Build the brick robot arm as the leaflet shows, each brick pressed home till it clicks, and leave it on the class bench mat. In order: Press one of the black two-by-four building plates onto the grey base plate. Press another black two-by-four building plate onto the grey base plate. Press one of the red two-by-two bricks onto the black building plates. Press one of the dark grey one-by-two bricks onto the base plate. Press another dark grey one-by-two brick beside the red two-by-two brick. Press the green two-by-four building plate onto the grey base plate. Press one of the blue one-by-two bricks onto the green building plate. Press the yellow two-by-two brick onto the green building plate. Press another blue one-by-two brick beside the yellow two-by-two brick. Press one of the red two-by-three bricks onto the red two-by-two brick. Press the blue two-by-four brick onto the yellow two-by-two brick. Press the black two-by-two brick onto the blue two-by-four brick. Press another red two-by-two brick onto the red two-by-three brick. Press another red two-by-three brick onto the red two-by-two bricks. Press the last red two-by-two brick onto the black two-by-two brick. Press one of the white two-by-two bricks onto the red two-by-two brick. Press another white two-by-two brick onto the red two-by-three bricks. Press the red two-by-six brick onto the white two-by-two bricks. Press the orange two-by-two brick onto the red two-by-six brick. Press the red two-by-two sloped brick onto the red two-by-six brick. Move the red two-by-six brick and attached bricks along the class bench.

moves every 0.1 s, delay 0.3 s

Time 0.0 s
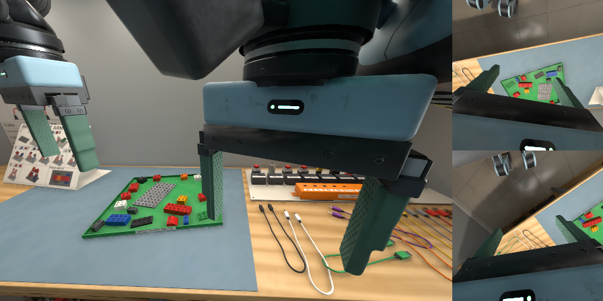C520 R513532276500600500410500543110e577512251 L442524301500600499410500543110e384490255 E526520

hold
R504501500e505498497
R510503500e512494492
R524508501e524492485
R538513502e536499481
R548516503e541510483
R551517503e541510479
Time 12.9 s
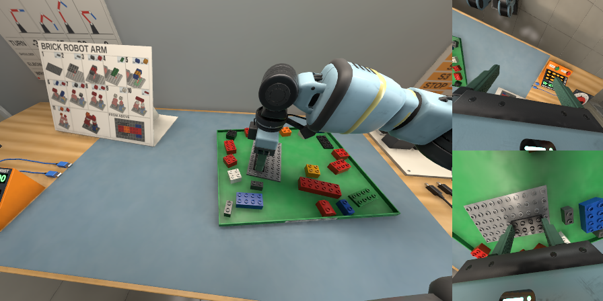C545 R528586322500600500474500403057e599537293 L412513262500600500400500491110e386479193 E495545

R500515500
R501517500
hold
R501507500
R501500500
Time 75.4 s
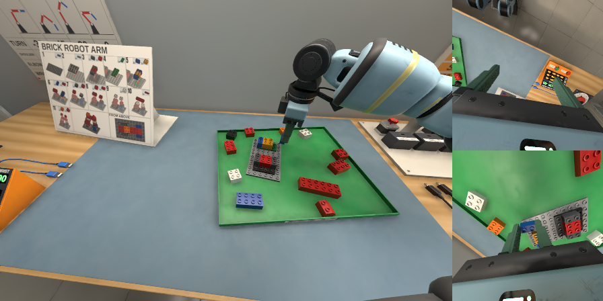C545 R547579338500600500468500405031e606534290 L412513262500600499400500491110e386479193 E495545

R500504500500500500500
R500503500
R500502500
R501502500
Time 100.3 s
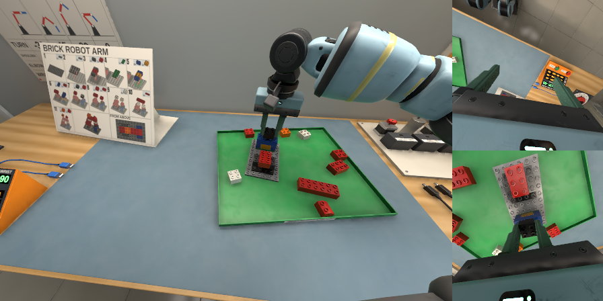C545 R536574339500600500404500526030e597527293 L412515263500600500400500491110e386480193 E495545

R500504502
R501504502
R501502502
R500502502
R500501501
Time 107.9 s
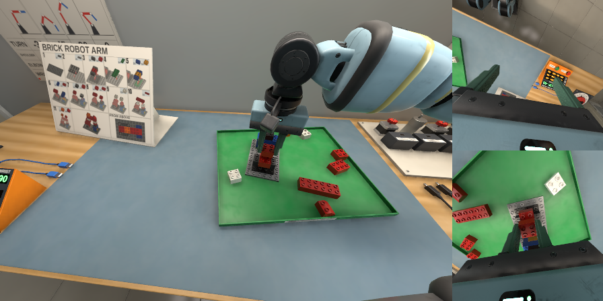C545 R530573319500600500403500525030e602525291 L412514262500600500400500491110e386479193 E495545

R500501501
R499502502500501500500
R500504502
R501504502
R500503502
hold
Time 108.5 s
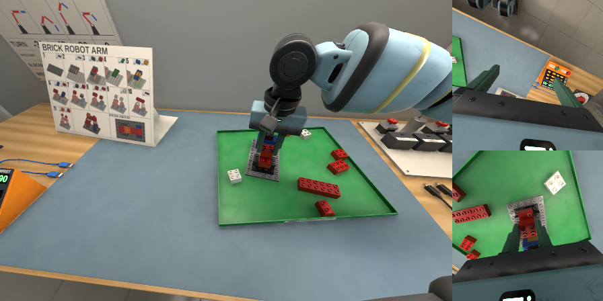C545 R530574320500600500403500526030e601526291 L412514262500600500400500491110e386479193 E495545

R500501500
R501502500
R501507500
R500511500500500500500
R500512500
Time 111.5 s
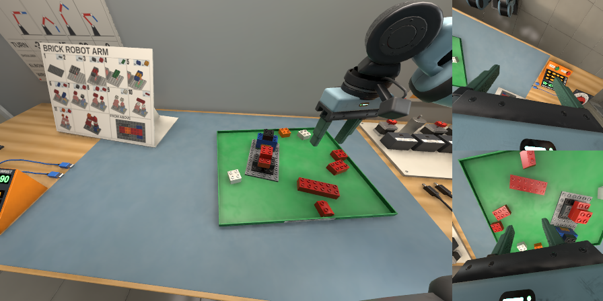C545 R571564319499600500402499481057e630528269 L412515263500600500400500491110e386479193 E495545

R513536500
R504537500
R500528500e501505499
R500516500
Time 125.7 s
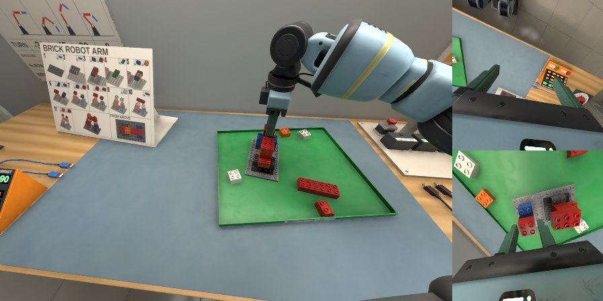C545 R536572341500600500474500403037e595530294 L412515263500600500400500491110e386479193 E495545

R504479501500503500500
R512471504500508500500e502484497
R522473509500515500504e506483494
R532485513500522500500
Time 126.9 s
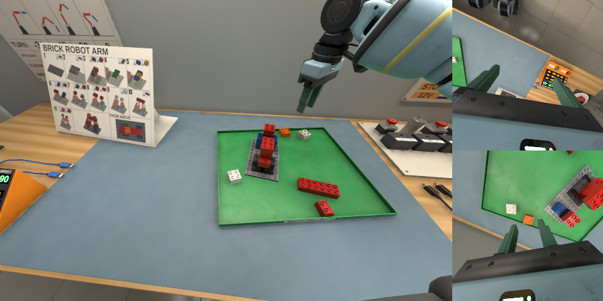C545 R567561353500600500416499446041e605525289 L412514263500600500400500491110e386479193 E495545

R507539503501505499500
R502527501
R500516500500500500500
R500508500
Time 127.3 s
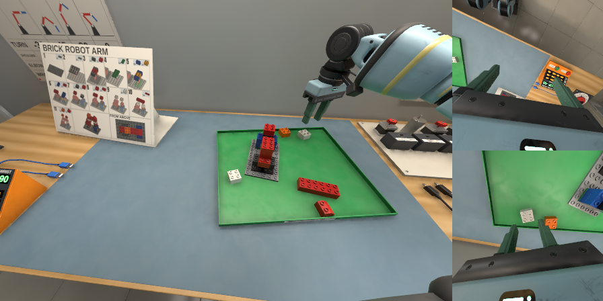C545 R575578357500600500406500465041e609532288 L412514263500600500400500491110e386479193 E495545

R500503500
hold
hold
hold
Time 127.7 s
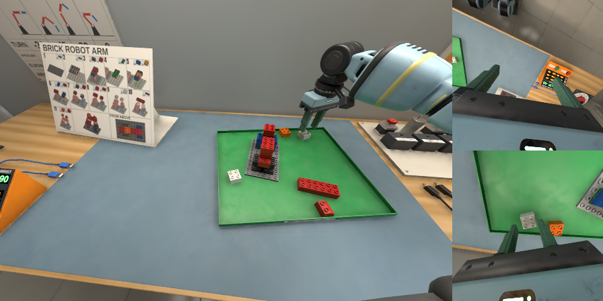C545 R575583357500600500406500465041e609534288 L412514263500600500400500491110e386479193 E495545

R499504500
R498509500
R498514500
R499515500
R500511500
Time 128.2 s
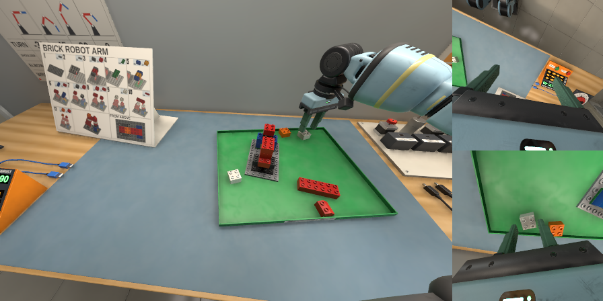C545 R575585357500600500406500465041e609535288 L412514263500600500400500491110e386479193 E495545

R501506500500500500460
R500502500
hold
hold
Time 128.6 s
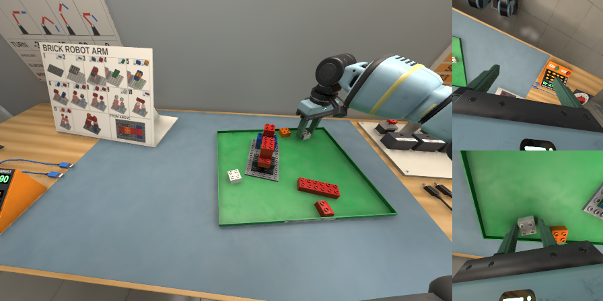C545 R575589357500600500406500465041e610538288 L412514263500600500400500491110e386479193 E495545

R500499500
R499492499500499500500
R495483498500496500500
R482471493500487500500e495484502
R469461486500478500500e492479503
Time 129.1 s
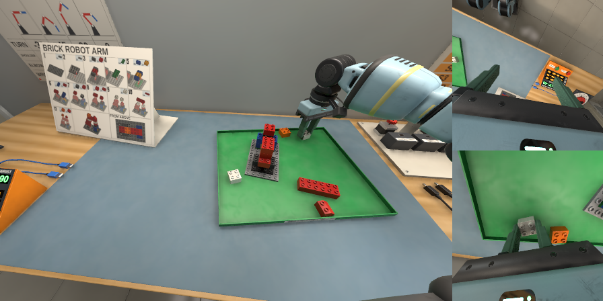C545 R575589357500600500406500465030e610537288 L412514263500600500400500491110e386479193 E495545

R458454481500470500500e487479505
R452456479500465500500e482479507
R450468478500463499500
R452479479500465499500
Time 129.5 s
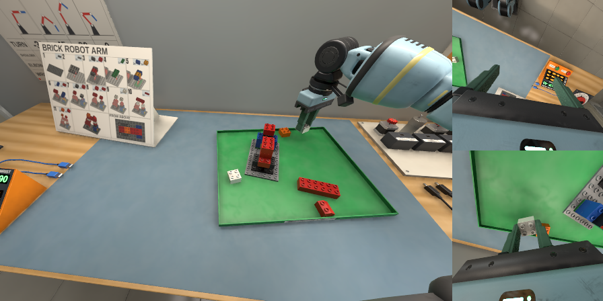C545 R565575352500600500418500443030e607529289 L412514262500600500400500491110e386479193 E495545

R459491482499470500500
R468498487499477500500
R481502493500487500500
R492503497500495501500
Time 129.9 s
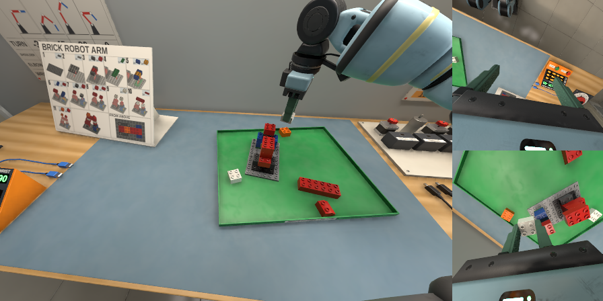C545 R544562343501600501458501409030e598524292 L412514262500600500400500491110e386479193 E495545

R498504499
R500504500
R500503501
R500502501
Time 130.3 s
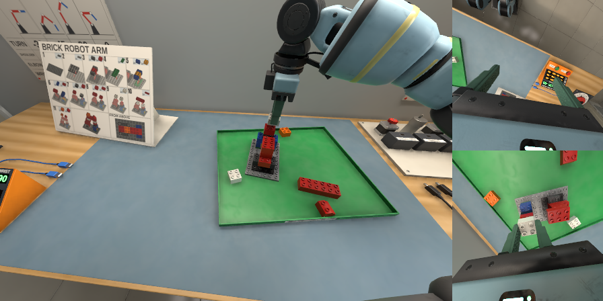C545 R537562340500600500475500403030e595525293 L412514262500600500400500491110e386479193 E495545

R500502500
hold
hold
hold
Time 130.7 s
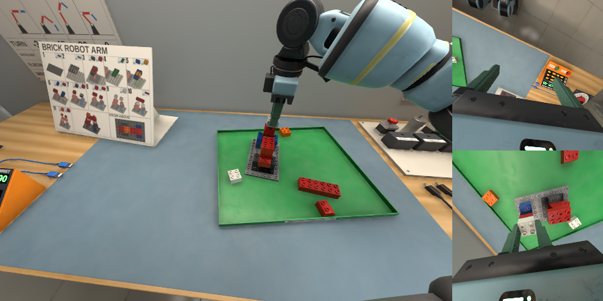C545 R537564341500600500474500403030e595526293 L412514262500600500400500491110e386479193 E495545

R499501501
R498502501
R498504501
R498504501
R498503500
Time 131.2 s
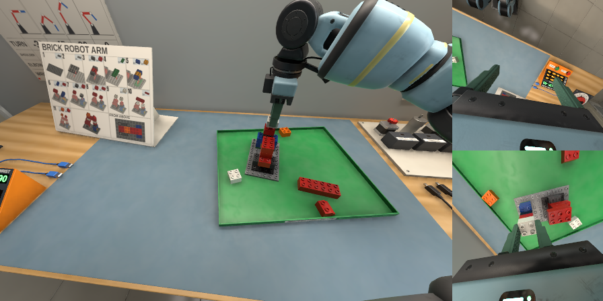C545 R536564341500600500474500403030e595526294 L412514262500600500400500491110e386479193 E495545

R499502500
hold
R501503501
R501507501e501501500
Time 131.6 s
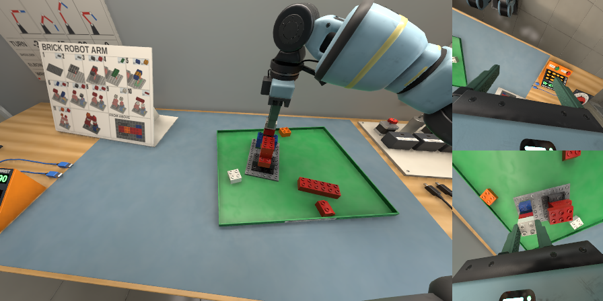C545 R536565341500600500474500403030e595526294 L412514262500600500400500491110e386479193 E495545

R500511500e503502499
R500513500
hold
R501506500
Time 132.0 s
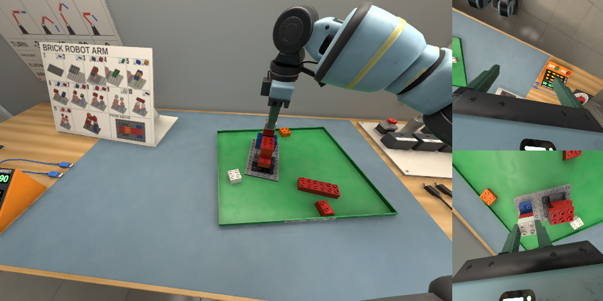C545 R536567341499600500474500403031e595527294 L412514263500600500400500491110e386479193 E495545

R501501500
R501500500
hold
R500500500
hold
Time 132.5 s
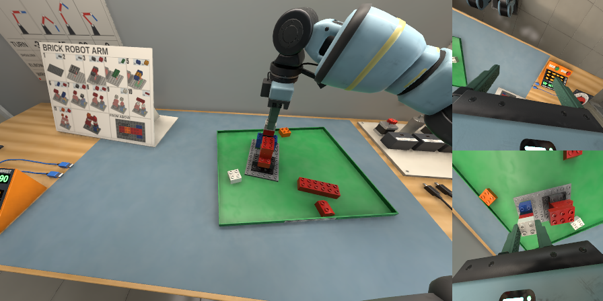C545 R536567341499600500474500403030e595527294 L412514262500600499400500491110e386479193 E495545

R500500500500500499510
R500500500500500499507
hold
hold
R500499500
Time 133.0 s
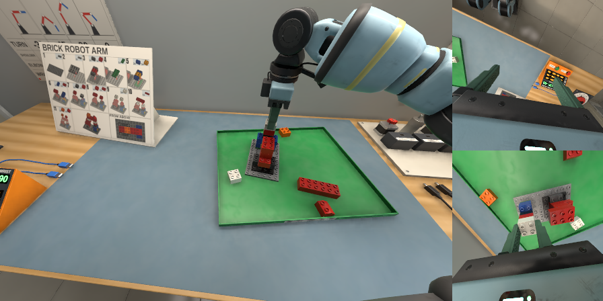C545 R536567341500600500474500403040e595526294 L412514262500600500400500491110e386479193 E495545

R500493500
R499484499500499501500
R494474493500496500500
R488470486500493500504e493480498
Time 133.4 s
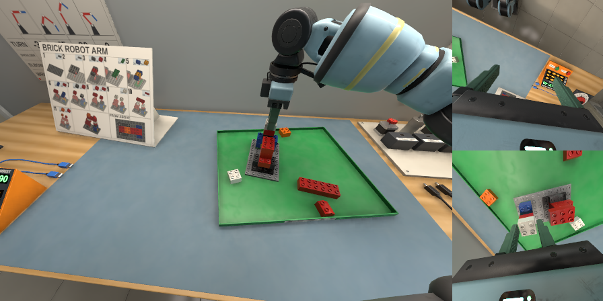C545 R536566341500600500474500403037e595526294 L412514262500600500400500491110e386479193 E495545

R479479477500489500500e493482498
R473492470500486500500e493491500
R470499467500484500500e491497502
R470501466500484500500e488497503
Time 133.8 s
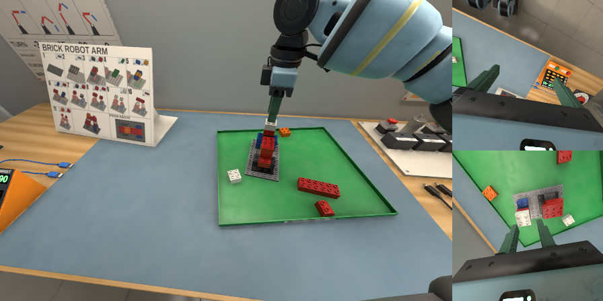C545 R532556337500600500482500402041e592520293 L412514263500600500400500491110e386479193 E495545

R469507465500484500500
R470515466499484500500
R473529470499485500500
R478540477500488500500
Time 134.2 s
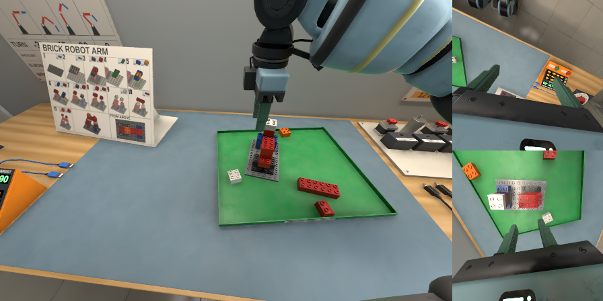C545 R519555323500600501505501400041e588519294 L412514263500600499400500491110e386479193 E495545

R487546486500493500500
R495544494e499521504
R499533499e501515502
R500521500e501510501
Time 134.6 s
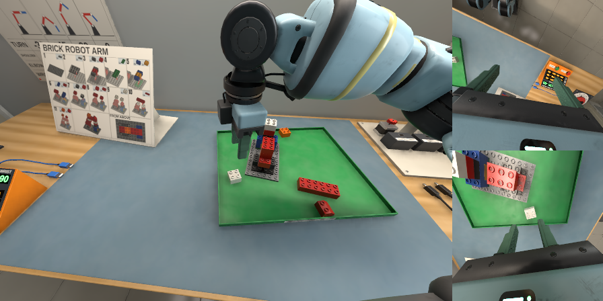C545 R508569311500600501525500403041e583527297 L412514263500600500400500491110e386479193 E495545

R500511500500499500500e502504500
R500506500
R500502500500500500500
R500501500
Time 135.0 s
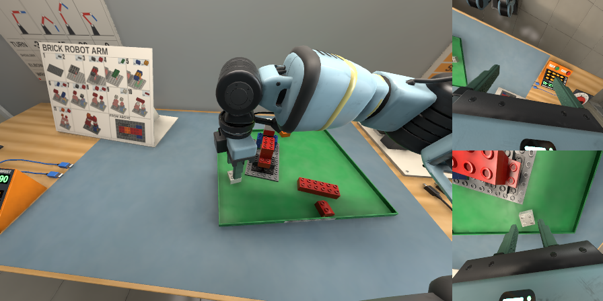C545 R508582310500600500526500404041e584532298 L412514263500600500400500491110e386479193 E495545

hold
hold
R502504501
R503508502
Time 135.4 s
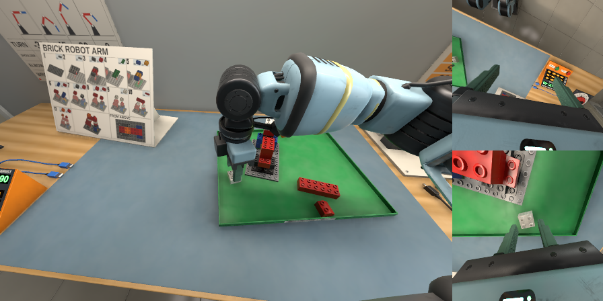C545 R508583310500600500527500404041e584532298 L412514263500600500400500491110e386479193 E495545

R502512501
R500514500
R500511500
R500506501500500500460
hold
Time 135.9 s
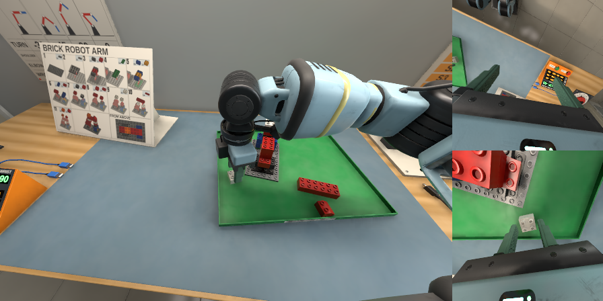C545 R509587310500600500527500404041e584534298 L412514263500600500400500491110e386479193 E495545

hold
hold
R500499499
R500493499
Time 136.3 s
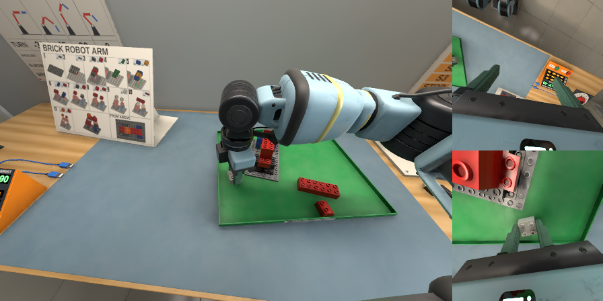C545 R509589310500600500527500404031e584535298 L412514263500600500400500491110e386479193 E495545

R500484500
R500470501
R502460501500501500500
R509455505500506500500e506474495
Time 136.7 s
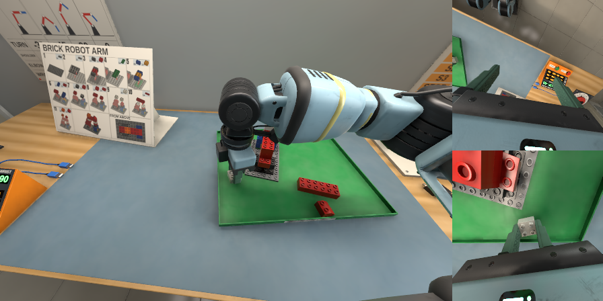C545 R509586310500600500527500404030e584534298 L412514263500600500400500491110e386479193 E495545

R520457512500513500500
R536467522500522500500
R548479528500529500500
R546490527500528500500
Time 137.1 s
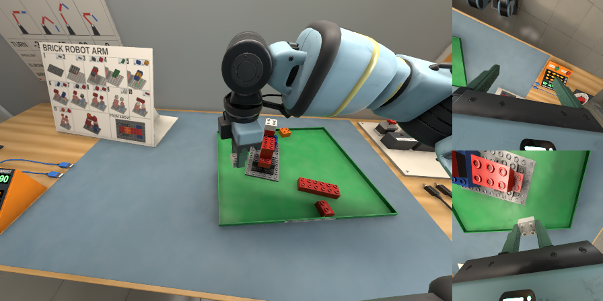C545 R513567313500600500517500401030e587524296 L412514262500600499400500491110e386479193 E495545

R535498522500522500500e522499491
R519502513500513500500
R506502505
R501504501
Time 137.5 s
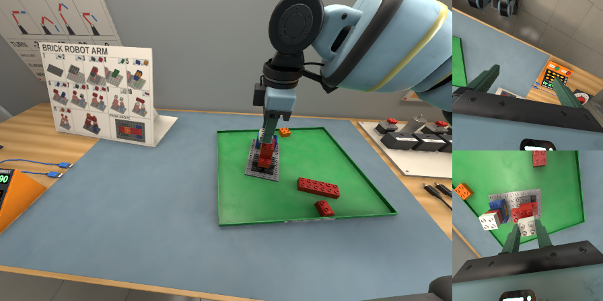C545 R531562324500600500478500402030e599523291 L412514262500600500400500491110e386479193 E495545

R500504500
R500504500500500500500
hold
R499501500
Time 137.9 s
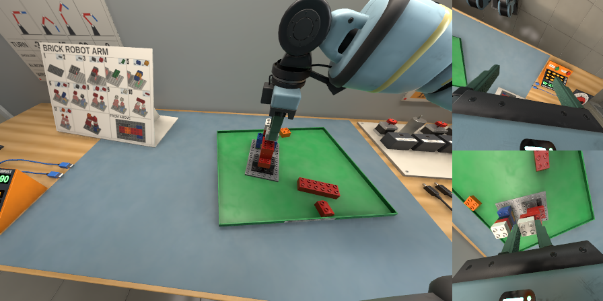C545 R533563325500600500474500403030e600523291 L412514263500600500400500491110e386479193 E495545

R500501500
R500501500
hold
hold
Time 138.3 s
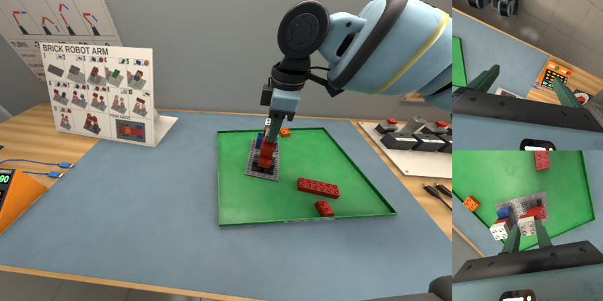C545 R533564325500600500474500403030e600524291 L412514263500600500400500491110e386479193 E495545

R499501500
R498503500
R498505501
R498505501
R498503500
hold
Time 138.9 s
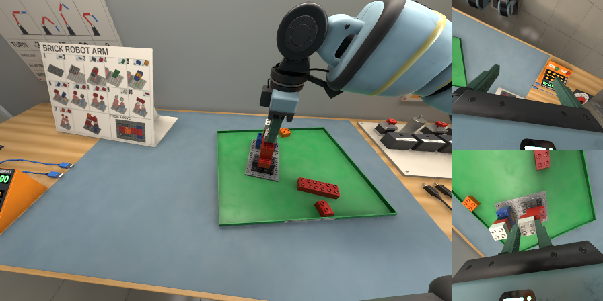C545 R532565325500600500474500403030e600524291 L412514263500600500400500491110e386479193 E495545

R499501500
R500502501
R501507501
R501511500
